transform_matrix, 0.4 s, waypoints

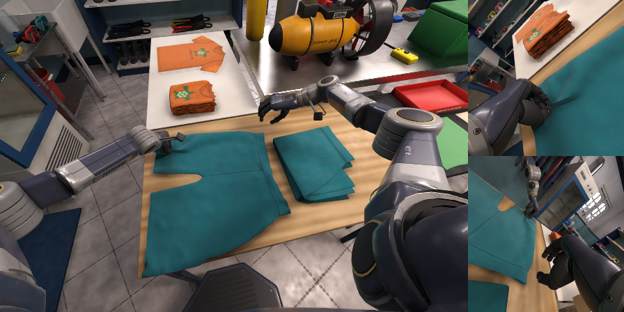R 640 -278 905, 19 34 -92, 25 89 38, 31, tips 15 24 124, 21 70 125, 4 70 125, -13 70 122, -28 73 109. L 640 134 817, 1 -1 -100, -100 5 -1, 0, tips 16 -44 121, 20 -59 125, 4 -57 124, -12 -54 122, -27 -56 109. Base. Camera 115 -27 1441, 57 -12 -81, -22 -98 -1
right matrix: -0.949 0.249 0.195 0.640 0.303 0.891 0.337 -0.278 -0.090 0.379 -0.921 0.905; gripper: 0.031; thumb: 0.015 0.024 0.124; index: 0.021 0.070 0.125; middle: 0.004 0.070 0.125; ring: -0.013 0.070 0.122; little: -0.028 0.073 0.109
left matrix: -0.052 -0.999 0.014 0.640 -0.999 0.052 -0.005 0.134 0.005 -0.014 -1.000 0.817; gripper: 0.000; thumb: 0.016 -0.044 0.121; index: 0.020 -0.059 0.125; middle: 0.004 -0.057 0.124; ring: -0.012 -0.054 0.122; little: -0.027 -0.056 0.109
base: 0.000 0.000 0.000

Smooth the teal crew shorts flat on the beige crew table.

right matrix: -0.949 0.249 0.194 0.640 0.303 0.891 0.337 -0.278 -0.089 0.378 -0.921 0.905; index: 0.021 0.069 0.125; middle: 0.004 0.069 0.125; little: -0.027 0.072 0.109
left matrix: -0.052 -0.999 0.013 0.639 -0.999 0.052 -0.005 0.133 0.004 -0.013 -1.000 0.817; thumb: 0.019 -0.065 0.111; index: 0.020 -0.042 0.119; middle: 0.004 -0.050 0.122; ring: -0.012 -0.053 0.122; little: -0.027 -0.055 0.109
